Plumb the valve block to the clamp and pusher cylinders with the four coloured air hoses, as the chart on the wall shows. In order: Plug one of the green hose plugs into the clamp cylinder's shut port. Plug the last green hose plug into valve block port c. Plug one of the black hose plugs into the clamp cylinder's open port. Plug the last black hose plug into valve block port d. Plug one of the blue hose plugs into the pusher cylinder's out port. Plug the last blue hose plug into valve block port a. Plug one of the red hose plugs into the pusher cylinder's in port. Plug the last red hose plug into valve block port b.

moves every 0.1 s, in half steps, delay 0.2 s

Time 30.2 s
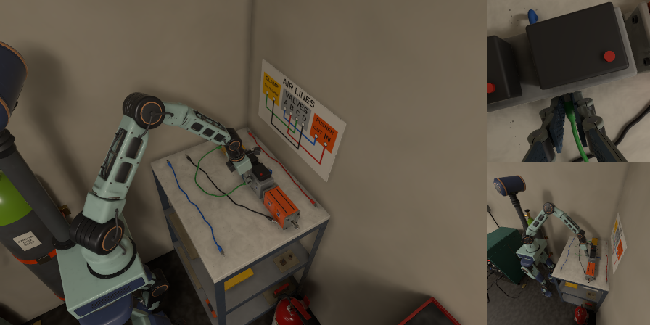C546 R508754470523596514551500414014e432630428

R486504492497500505500
R485502491496500507500
hold
R498504499
R509504505500500500500
R512502507
R517502510
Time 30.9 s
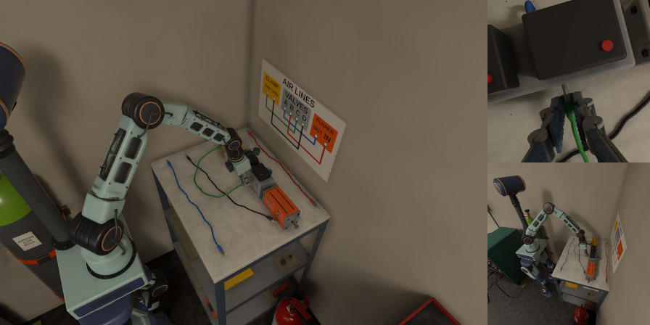C546 R506754469520597512551500414014e432630428

R515502509501500498500
R519502511
R522502513
R526502515
R503502502501500498500
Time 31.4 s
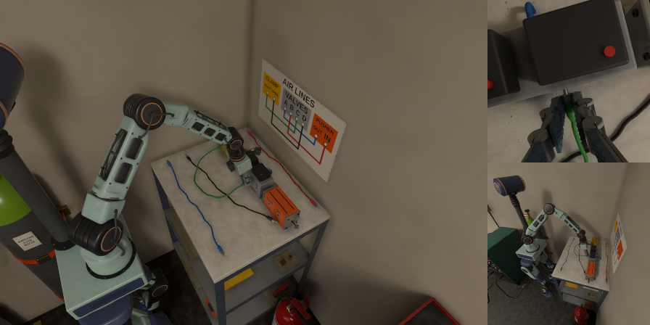C546 R507754470520597512551500414014e433631429

hold
hold
hold
hold
hold
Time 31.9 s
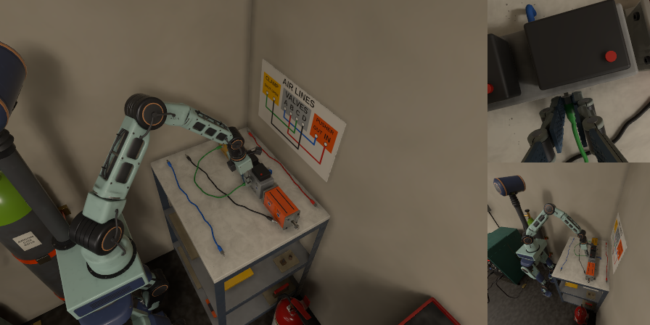C546 R508754470520597512551500414014e433631429

R497500498502500497500
R493500496
hold
R493500496
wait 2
R493496496
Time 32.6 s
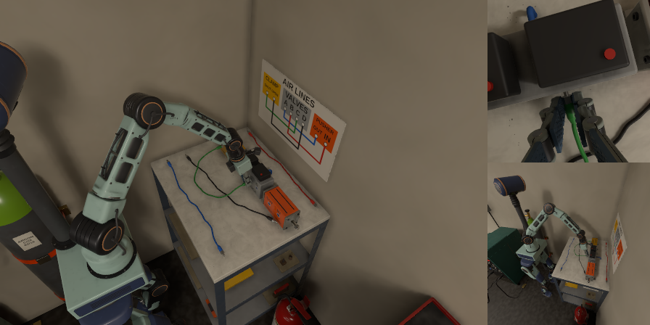C546 R508754470522597513551500414014e432630428

R493492496
R497492498
R503494502
R507496504
R507496504
R507496504
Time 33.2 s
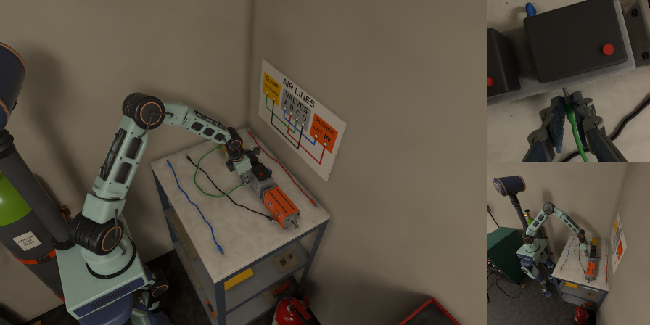C546 R507754469521597512552500414014e432630428

hold
hold
R509496505502502497500
R512496507
R514496508502500497500
R515496509
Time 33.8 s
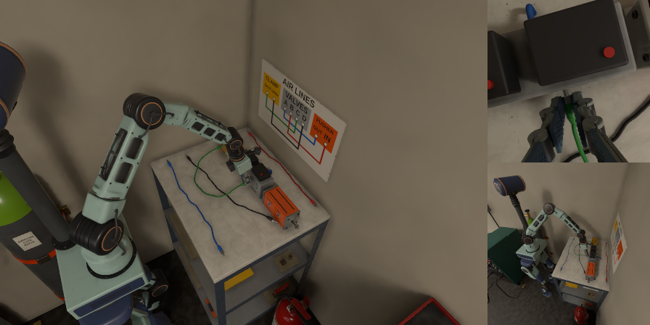C546 R507754470521597512551500414014e433630428

R515496509503500495500
R517496510
hold
hold
R510496506
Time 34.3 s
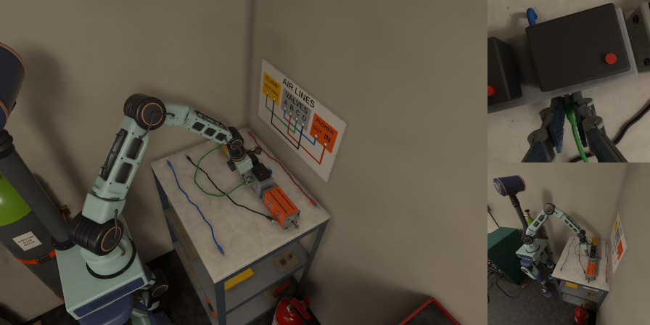C546 R508754470521597512551499414014e433631429

R505496503
R502496501
R498496499502500497510
R498496499501500498500
hold
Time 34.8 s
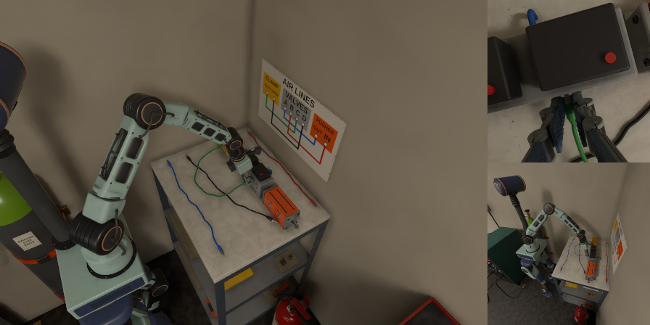C546 R509754470523596513551500414016e432630428

hold
hold
R493500496501500498500
R488500493503500495500
R490498494
hold
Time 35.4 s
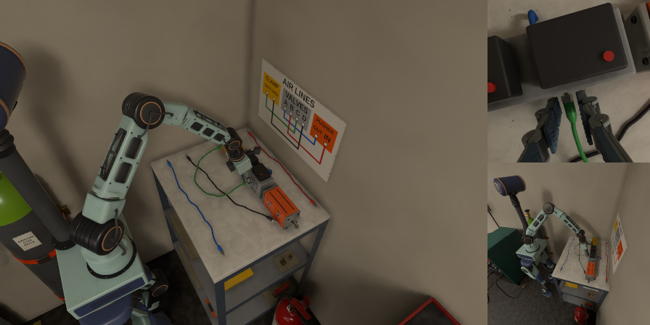C546 R507753470524596514551500414024e431628427

hold
hold
R500506500
R497512501500500500476
hold
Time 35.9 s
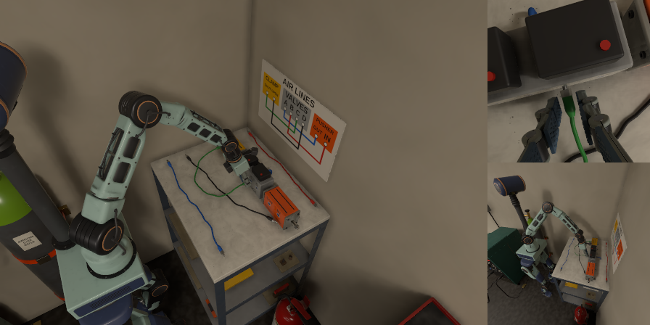C546 R506753469526596515551500414024e431628427

R500502500
hold
hold
hold
hold
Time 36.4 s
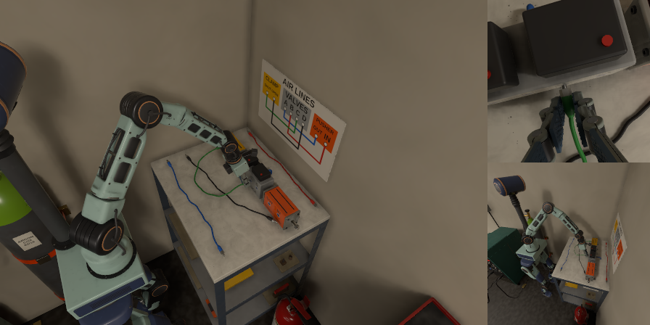C546 R506755469525596515551500414014e431628427

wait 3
R502500501
R503502502
R507502504
R510502506501500498500
R515502509
R519502511
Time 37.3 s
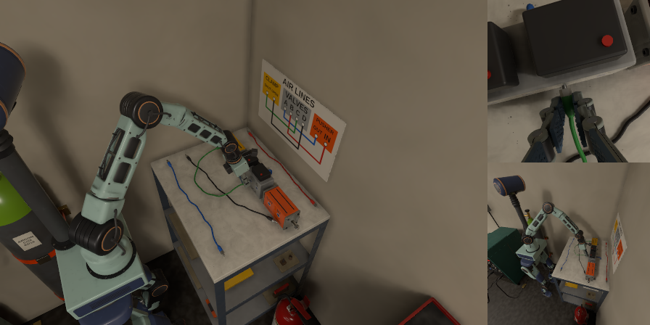C546 R506755469525596515551500414013e431629427

R522502513502500497500
R526502515
R531502518
R503504502501500498500
R500502500502500497500
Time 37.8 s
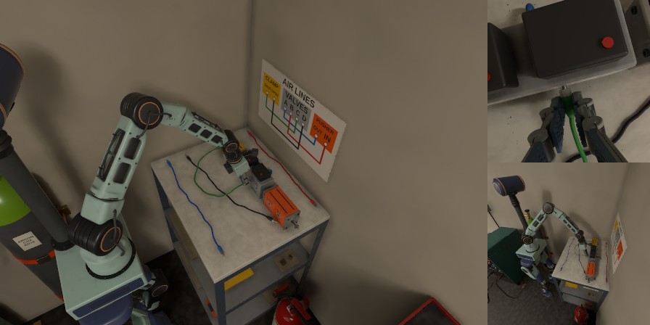C546 R507755469524596514551499414014e432630428

hold
hold
hold
hold
R497500498502500497500
R493500496
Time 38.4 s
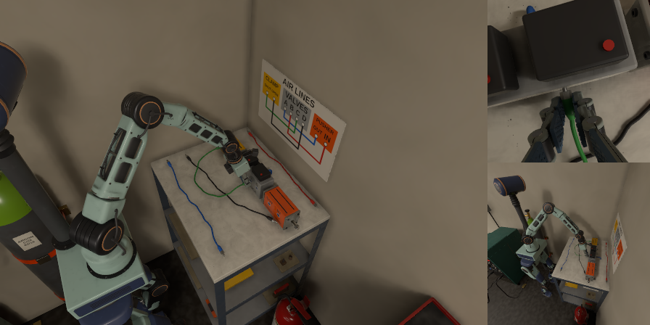C546 R507755469525596515551500414013e432629427

R491500495
hold
hold
hold
hold
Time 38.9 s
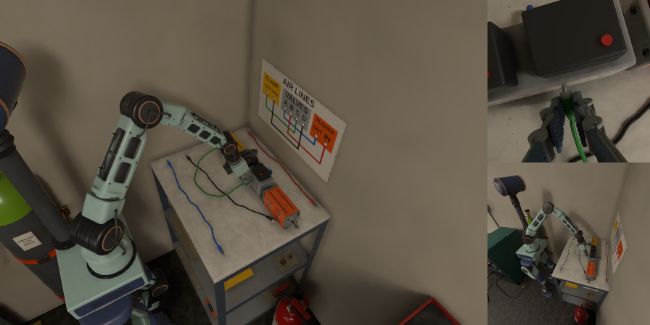C546 R506755469527595516551500414013e431628427

R487498495499500502500
R477498488498500503500
R475496487497500505500
R483498490496500507500
R491498495
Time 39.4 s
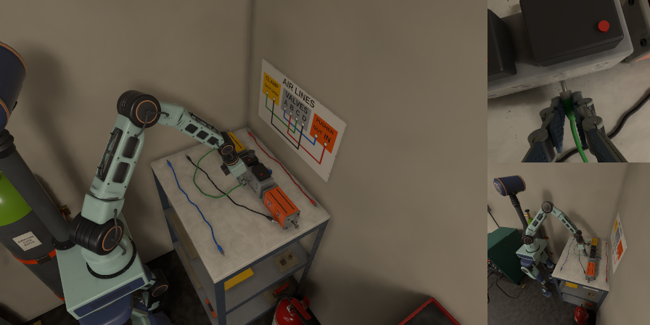C546 R503755467525596514551500414013e429626426

hold
hold
R500500500
R502500501
R507500504
R514502508499500502500
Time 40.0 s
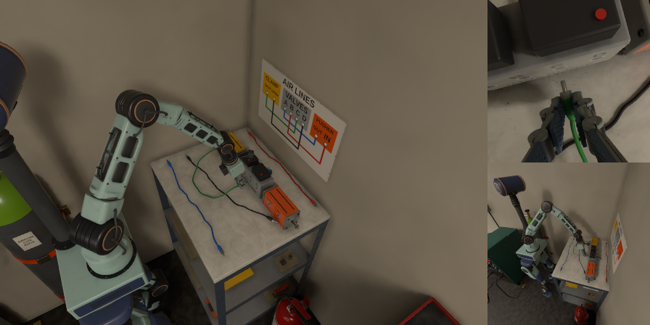C546 R502754466523596513551500414013e429626426

R516502507
R515502506
R510498506
R509498505
R507500504
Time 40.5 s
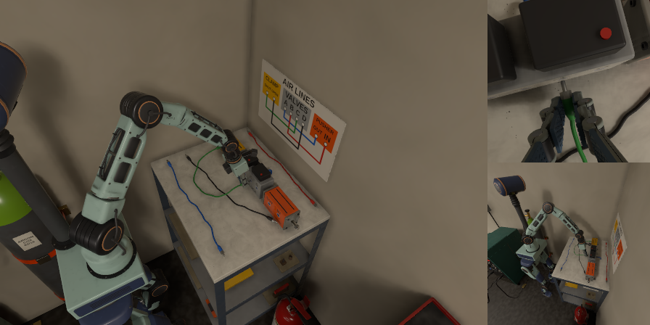C546 R505755468522597513551500414013e431629427

R507500504
R505500503
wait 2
R507500504
R510502506
R514502508502500497500
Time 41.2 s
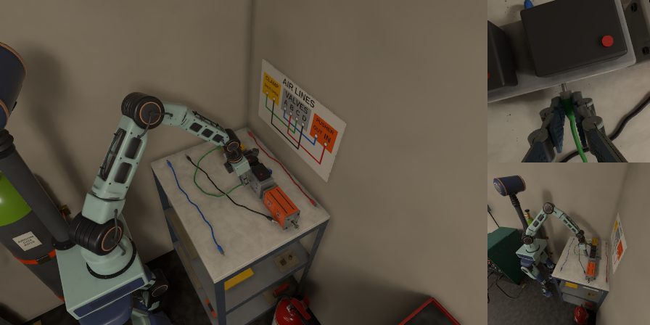C546 R506755469522597513551500414013e432629428

R515502509
R515502509
R519502511502500497500
R522502513
R526502515
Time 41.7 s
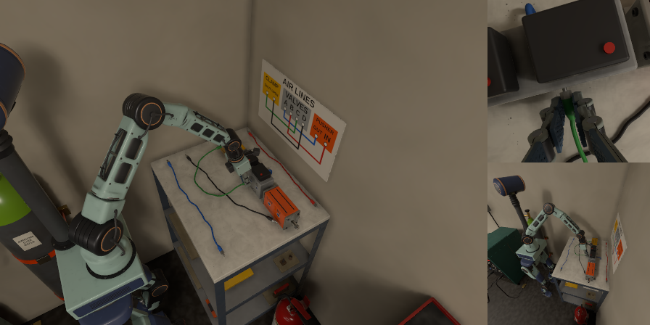C546 R507755470523597513551499414013e433630428

R527502516
R502502501500500500500
R502502501502500497500
hold
R503502502
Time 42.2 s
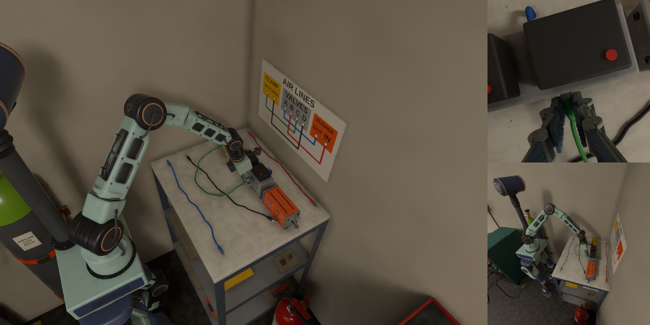C546 R508755470523597513551499414013e433630428

hold
hold
R500502500501500498500
R497502498
hold
hold
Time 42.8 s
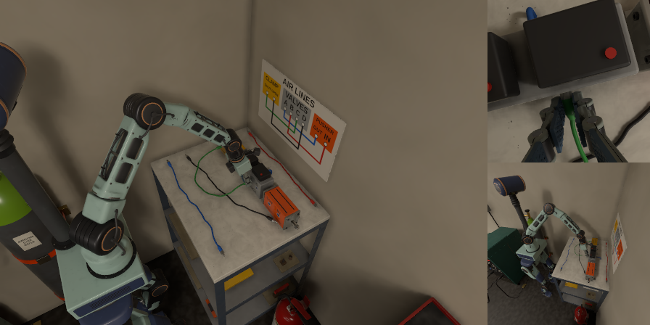C546 R508755470524596514551500414013e433630428

hold
R497500498500500500518
hold
hold
hold
hold
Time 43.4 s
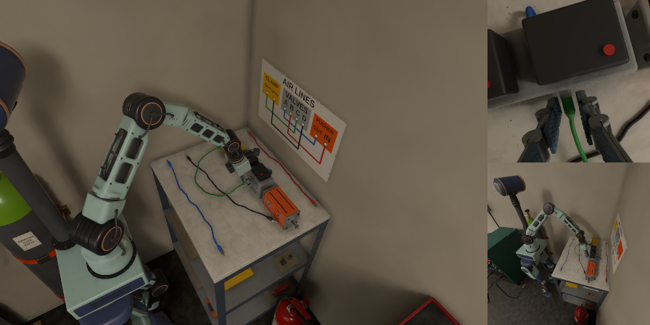C546 R508755470524596514551500414031e433630428

hold
R495490497
R488472493
R473452495500492500500
R453440505501478498500
R439450520501464498500
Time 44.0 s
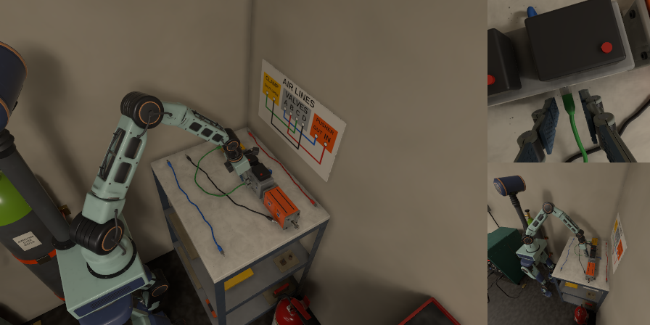C546 R506751469524596514552500414031e429625424

R435474536501454498500
R435492547500446500500
R435498550502444501500
R434498549503444499500
R434498549503444499500
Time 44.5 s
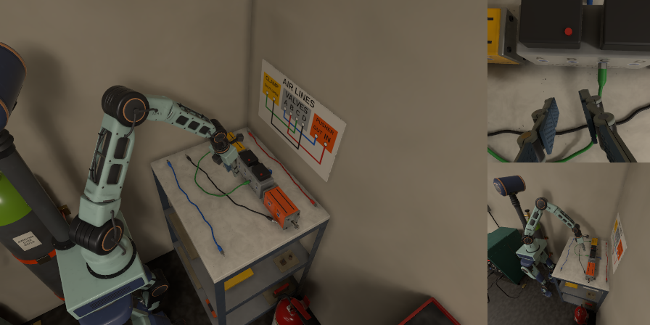C546 R489742477518596524581500442031e426618416

R433498551503442499500
R436498548503444499500
R434500549503444502500
R430504551503444502500e514514511
R425514555502444501500e512520523
